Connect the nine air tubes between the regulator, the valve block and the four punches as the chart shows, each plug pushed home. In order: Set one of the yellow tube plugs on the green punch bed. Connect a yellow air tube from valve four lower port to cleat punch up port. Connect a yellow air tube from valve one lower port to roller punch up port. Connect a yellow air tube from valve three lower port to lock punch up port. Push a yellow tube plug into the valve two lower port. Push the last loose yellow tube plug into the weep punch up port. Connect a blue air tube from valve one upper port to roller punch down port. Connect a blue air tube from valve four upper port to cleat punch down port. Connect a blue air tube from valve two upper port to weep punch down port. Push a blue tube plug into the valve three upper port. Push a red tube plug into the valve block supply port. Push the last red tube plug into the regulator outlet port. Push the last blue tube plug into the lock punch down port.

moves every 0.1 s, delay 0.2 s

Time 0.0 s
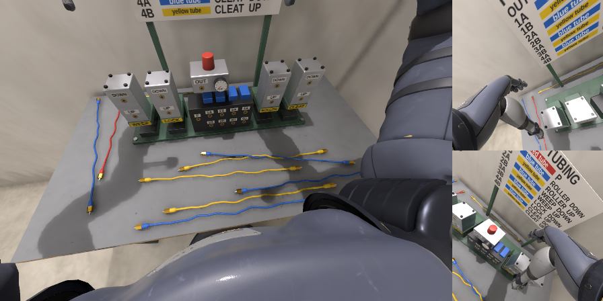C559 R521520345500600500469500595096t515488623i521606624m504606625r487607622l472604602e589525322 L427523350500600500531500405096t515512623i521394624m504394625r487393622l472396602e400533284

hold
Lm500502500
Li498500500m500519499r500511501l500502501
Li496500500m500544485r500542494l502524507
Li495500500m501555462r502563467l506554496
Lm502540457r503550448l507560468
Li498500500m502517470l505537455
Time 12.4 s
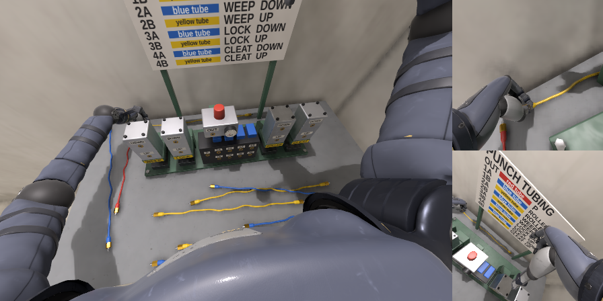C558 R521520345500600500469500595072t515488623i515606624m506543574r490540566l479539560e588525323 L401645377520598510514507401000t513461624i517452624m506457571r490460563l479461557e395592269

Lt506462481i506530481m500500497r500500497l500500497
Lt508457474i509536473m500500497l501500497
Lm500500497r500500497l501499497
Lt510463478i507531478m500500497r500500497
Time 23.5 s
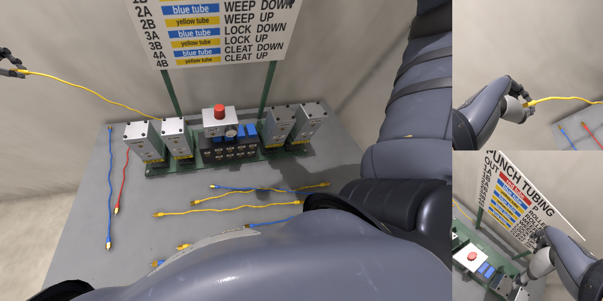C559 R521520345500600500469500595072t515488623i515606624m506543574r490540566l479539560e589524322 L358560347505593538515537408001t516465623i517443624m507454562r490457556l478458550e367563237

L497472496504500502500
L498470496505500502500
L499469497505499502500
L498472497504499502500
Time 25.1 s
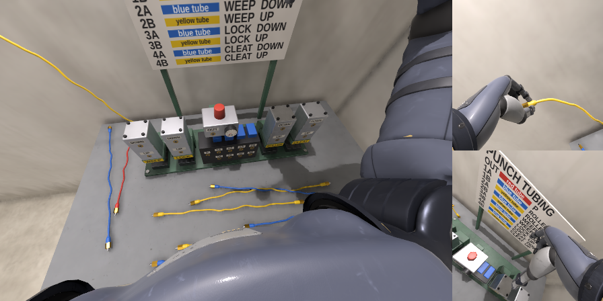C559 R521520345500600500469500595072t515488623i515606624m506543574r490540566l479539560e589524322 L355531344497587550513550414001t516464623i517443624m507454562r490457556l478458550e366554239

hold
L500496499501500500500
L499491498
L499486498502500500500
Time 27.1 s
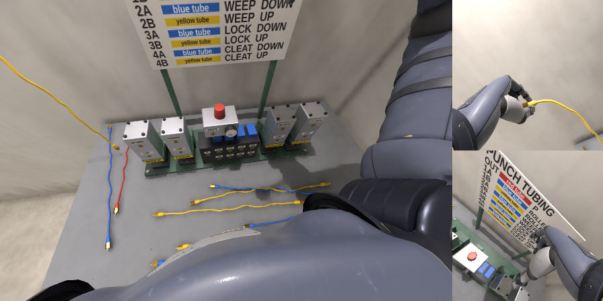C559 R521520345500600500469500595072t515488623i515606624m506543574r490540566l479539560e589524322 L358513324496582557513557419001t516464623i517443624m507454562r490457556l478458550e364550229

L504499479
L504499480
L503498483e500497480
L502499487t504484494e500497484
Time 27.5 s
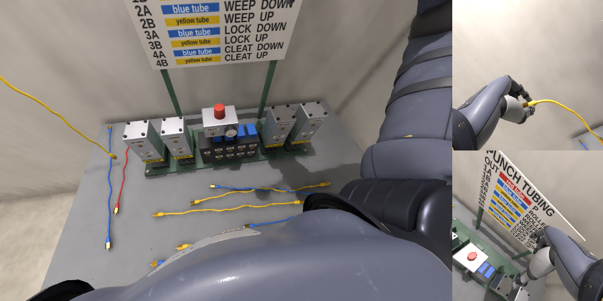C559 R521520345500600500469500595072t515488623i515606624m506543574r490540566l479539560e589524322 L359512316496582557513557419001t516464623i517443624m507454562r490457556l478458550e363550220

L502499490
L501500495
hold
hold
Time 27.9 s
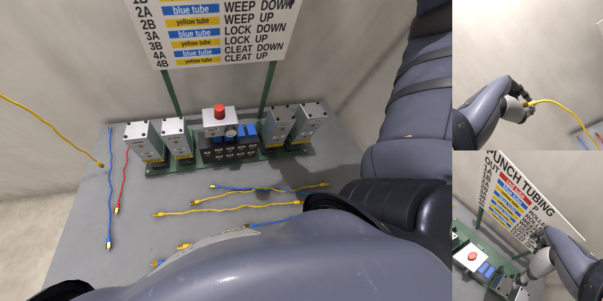C559 R521520345500600500469500595072t515488623i515606624m506543574r490540566l479539560e589525323 L360512309496582557513557419001t517464623i517443624m507454562r490457556l478458550e363550213

hold
hold
B498500500
B490500500
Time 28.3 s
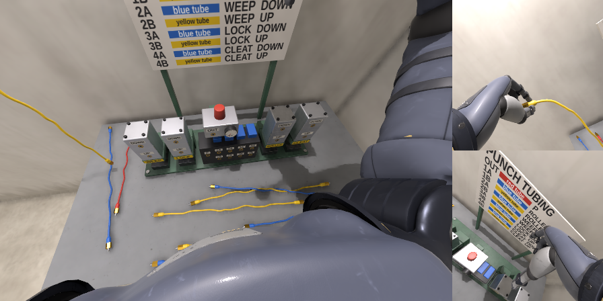C559 R521520345500600500469500595072t515488623i515606624m506543574r490540566l479539560e589525322 L360513309496582557513557419001t517464623i517443624m507454562r490457556l478458550e363550213

B477500500
B464500500
B454500499
B446500499
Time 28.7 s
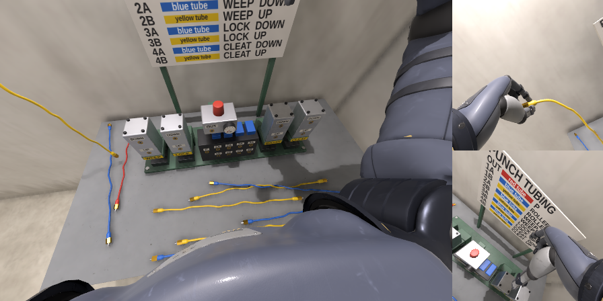C559 R521521345500600499469501595072t515488623i515606624m506543574r490540566l479539560e589524322 L360513309497582557513556418001t517464623i517443624m507454562r490457556l478458550e364550213

B440500499
B437500499
B438500499
B441500500
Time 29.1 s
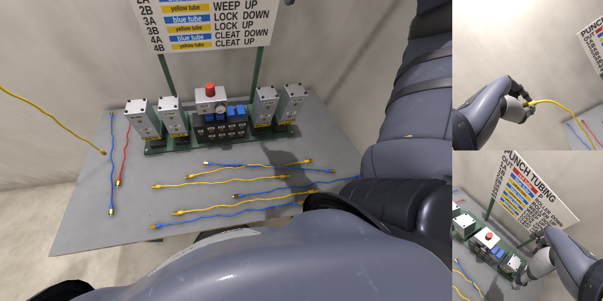C559 R521520345500600500469500595072t515488623i515606624m506543574r490540566l479539560e588525326 L360512309496582557513557419001t517464623i517443624m507454562r490457556l478458550e362550216

B447500500
B456500500
B467500499
L499502505 B478500499
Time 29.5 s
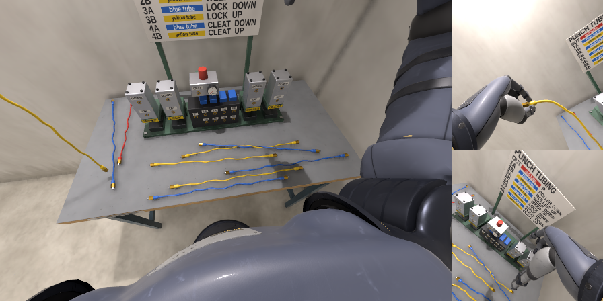C558 R521520345500600500469500595072t515488623i515606624m506543574r490540566l479539560e588525326 L360512309496582557513557419001t517464623i517443624m507454562r490457556l478458550e362550216

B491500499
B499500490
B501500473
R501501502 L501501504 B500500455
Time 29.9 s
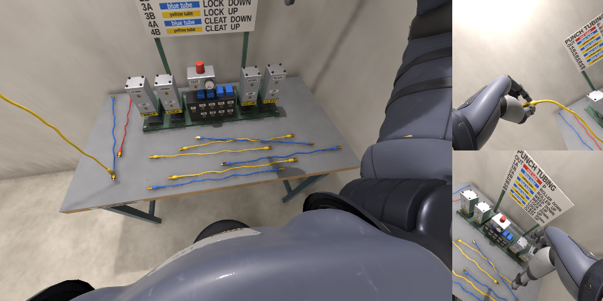C558 R521520345500600500469500595072t515488623i515606624m506543574r490540566l479539560e588525323 L360512309496582557513557419001t517464623i517443624m507454562r490457556l478458550e363550213

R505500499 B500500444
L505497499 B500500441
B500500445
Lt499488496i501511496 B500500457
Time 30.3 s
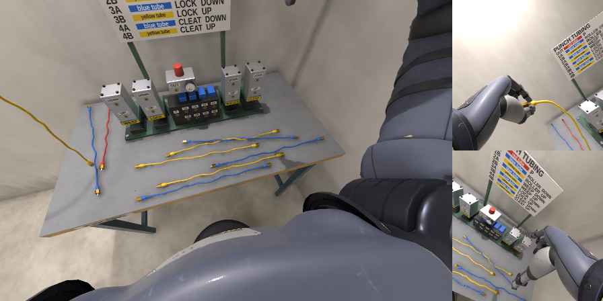C559 R521520345500600500469500595072t515488623i515606624m506543574r490540566l479539560e590525322 L361513310497582557513557419001t517464623i517443624m507454562r490457556l478458550e364550213

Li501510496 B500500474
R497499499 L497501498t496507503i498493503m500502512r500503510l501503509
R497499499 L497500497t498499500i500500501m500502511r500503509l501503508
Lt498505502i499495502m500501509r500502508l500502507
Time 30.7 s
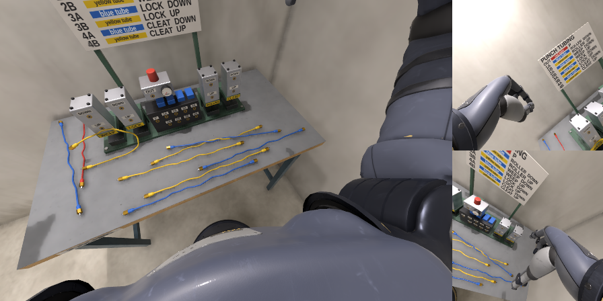C559 R521520345500600500469500595072t515488623i515606624m506543574r490540566l479539560e589525322 L361512310496582557513557419000t517458622i517448623m507455563r490457556l478458551e363550213

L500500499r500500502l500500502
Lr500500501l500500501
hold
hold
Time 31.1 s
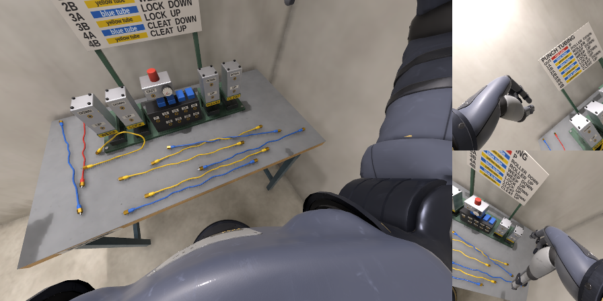C559 R521520345500600500469500595072t515488623i515606624m506543574r490540566l479539560e589525322 L360513309496582557513557419000t515463624i516443625m507457574r490460566l479461559e364550213

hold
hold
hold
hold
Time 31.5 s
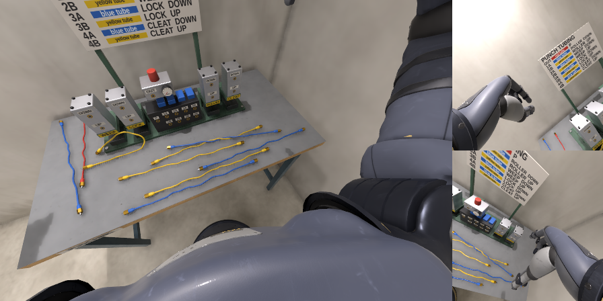C559 R521520345500600500469500595072t515488623i515606624m506543574r490540566l479539560e589525322 L360513309496582557513557419000t515464624i516443625m507457574r490460566l479461559e363550213

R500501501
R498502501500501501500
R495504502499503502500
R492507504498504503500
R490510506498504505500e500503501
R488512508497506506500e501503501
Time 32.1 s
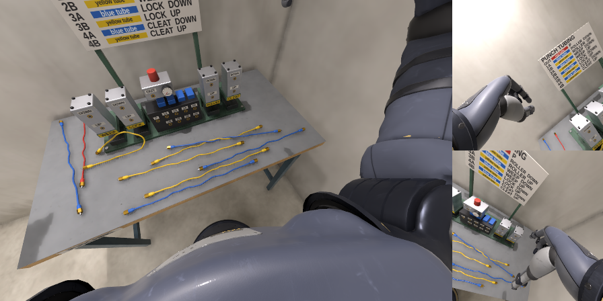C559 R519521346499600499471500596072t515488623i515606624m506543574r490540566l479539560e588525323 L360513309496582557513557419000t515464624i516443625m507457574r490460566l479461559e363550213

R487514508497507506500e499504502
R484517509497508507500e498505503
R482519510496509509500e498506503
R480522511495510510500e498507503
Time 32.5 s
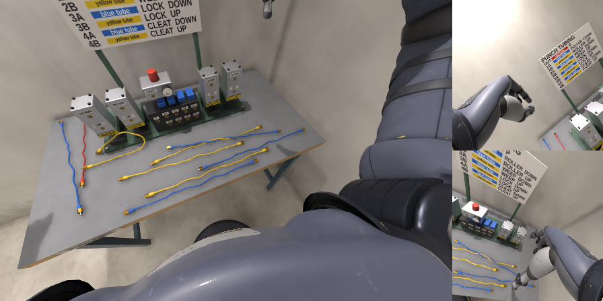C559 R514526349490599496479502598072t515488623i515606624m506543574r490540566l479539560e588527324 L360513309496582557513557419000t515464624i516443625m507457574r490460566l479461559e363550212

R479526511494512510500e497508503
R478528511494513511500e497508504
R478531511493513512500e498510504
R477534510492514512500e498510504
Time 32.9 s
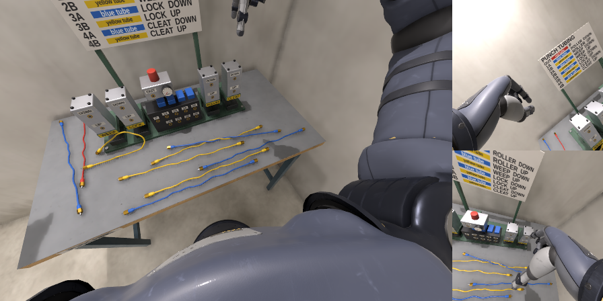C559 R505536353476597491494508599072t515488623i515606624m506543574r490540566l479539560e587529325 L360512309496582557513557419000t515464624i516443625m507457574r490460566l479461559e363550213

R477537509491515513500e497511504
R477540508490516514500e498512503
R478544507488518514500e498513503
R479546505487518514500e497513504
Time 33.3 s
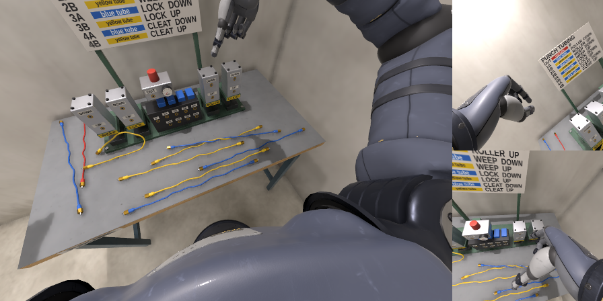C559 R495549357459590487510519598072t515488623i515606624m506543574r490540566l479539560e585534327 L360513309496582557513557419000t515464624i516443625m507457574r490460566l479461559e363550212

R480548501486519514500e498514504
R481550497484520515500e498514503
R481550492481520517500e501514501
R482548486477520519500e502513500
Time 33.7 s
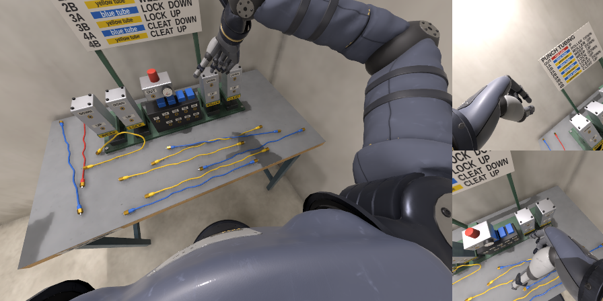C559 R483571359435574485531544584072t515488623i515606624m506543574r490540566l479539560e584540328 L360513309496582557513557419000t515464624i516443625m507457574r490460566l479461559e364550212

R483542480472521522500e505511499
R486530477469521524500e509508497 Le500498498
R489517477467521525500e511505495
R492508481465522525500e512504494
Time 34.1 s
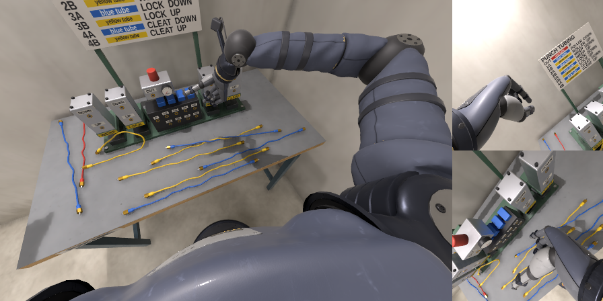C559 R475588354416552487536573558072t515488623i515606624m506543574r490540566l479539560e585545329 L360512309496582557513557419000t515464624i516443625m507457574r490460566l479461559e364549212

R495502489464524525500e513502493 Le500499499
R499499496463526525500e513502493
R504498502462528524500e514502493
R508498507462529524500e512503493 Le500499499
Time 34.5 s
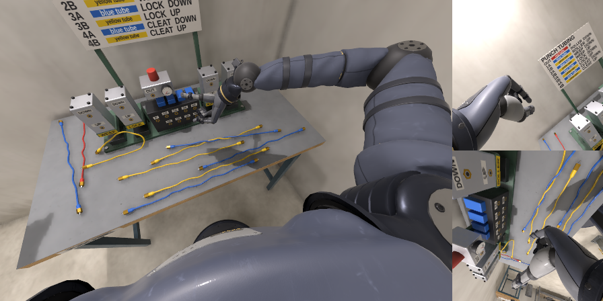C559 R469594346401509506509599495072t515488623i515606624m506543574r490540566l479539560e590547327 L360512309496582557513557419000t515464624i516443625m507457574r490460566l479461559e363550213

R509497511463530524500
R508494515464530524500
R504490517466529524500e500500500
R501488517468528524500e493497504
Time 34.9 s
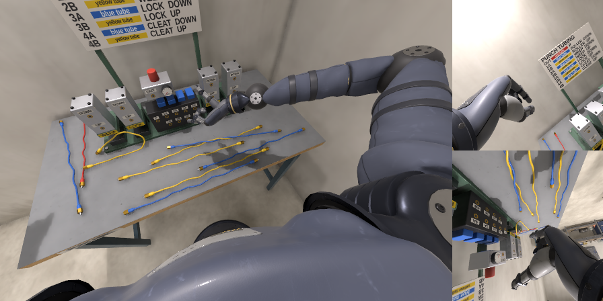C559 R472593350414491550462576448072t515488623i515606624m506543574r490540566l479539560e594547324 L360512309496582557513557419000t515464624i516443625m507457574r490460566l479461559e363550213

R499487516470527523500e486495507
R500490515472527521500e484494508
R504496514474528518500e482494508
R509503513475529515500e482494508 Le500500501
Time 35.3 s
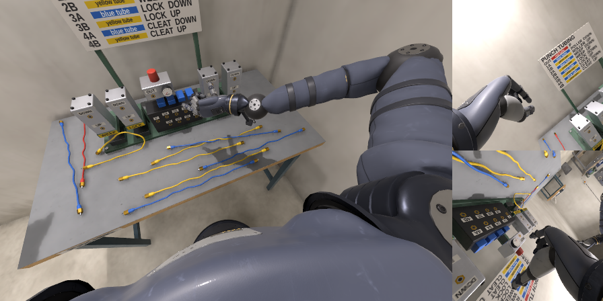C559 R474589359446500584419526448072t515488623i515606624m506543574r490540566l479539560e592547325 L360513309496582557513557419000t515464624i516443625m507457574r490460566l479461559e363550212

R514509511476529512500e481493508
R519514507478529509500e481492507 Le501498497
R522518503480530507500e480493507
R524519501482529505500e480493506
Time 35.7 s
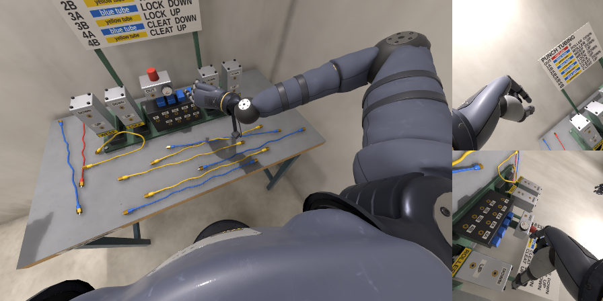C559 R479590366483528595402490485072t515488623i515606624m506543574r490540566l479539560e585543328 L360512309496582557513557419000t515464624i516443625m507457574r490460566l479461559e364549212

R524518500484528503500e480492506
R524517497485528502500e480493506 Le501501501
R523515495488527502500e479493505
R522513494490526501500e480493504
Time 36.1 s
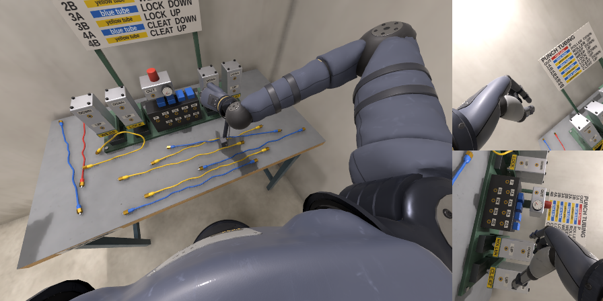C559 R491600366519553583406484531072t515488623i515606624m506543574r490540566l479539560e577540331 L360513309496582557513557419000t515464624i516443625m507457574r490460566l479461559e364549212

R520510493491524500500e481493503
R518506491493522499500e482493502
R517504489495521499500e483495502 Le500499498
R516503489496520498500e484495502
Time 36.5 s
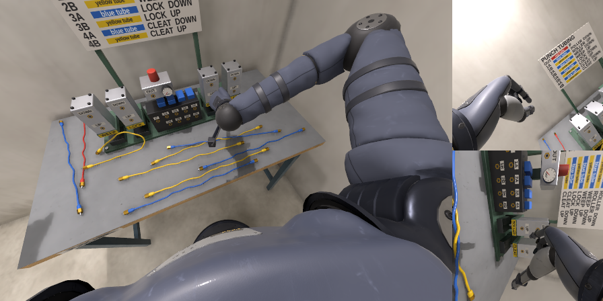C559 R502606363545566559426490567072t515488623i515606624m506543574r490540566l479539560e569538333 L360513309496582557513557419000t515464624i516443625m507457574r490460566l479461559e364550213

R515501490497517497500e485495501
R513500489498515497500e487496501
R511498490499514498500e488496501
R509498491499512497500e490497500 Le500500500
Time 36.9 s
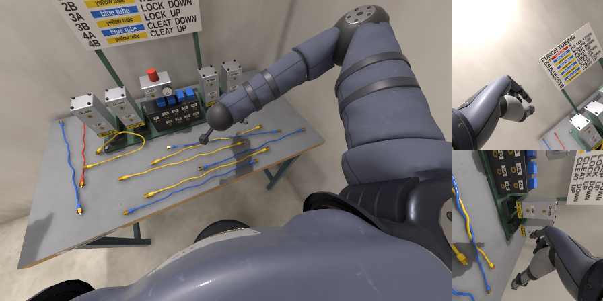C559 R511608357562568539449497586072t515488623i515606624m506543574r490540566l479539560e562535333 L360512309496582557513557419000t515464624i516443625m507457574r490460566l479461559e363550213

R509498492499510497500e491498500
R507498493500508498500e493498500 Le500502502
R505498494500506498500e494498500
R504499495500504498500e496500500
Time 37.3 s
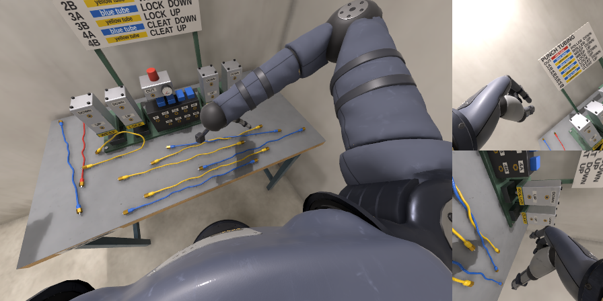C559 R516607353571566526466500594072t515488623i515606624m506543574r490540566l479539560e558534334 L360512309496582557513557419000t515464624i516443625m507457574r490460566l479461559e364549212

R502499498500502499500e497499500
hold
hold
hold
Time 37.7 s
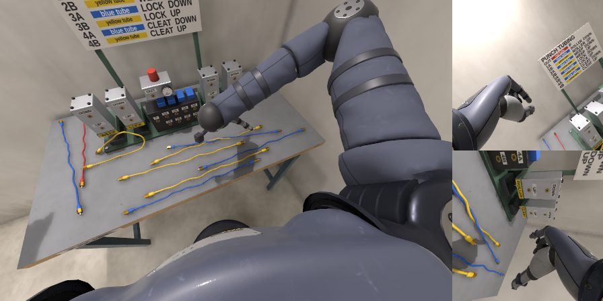C559 R517606351573564522472500596072t515488623i515606624m506543574r490540566l479539560e556533333 L360513309496582557513557419000t515464624i516443625m507457574r490460566l479461559e364550213

hold
R500501500t500505501i500495501 L502507500499499501500t500506500i499494500
R500503499t500512501i500489501 L504515499497498503500t500514500i499486500
R500505499t500512501i500488501 L507523498495498505500
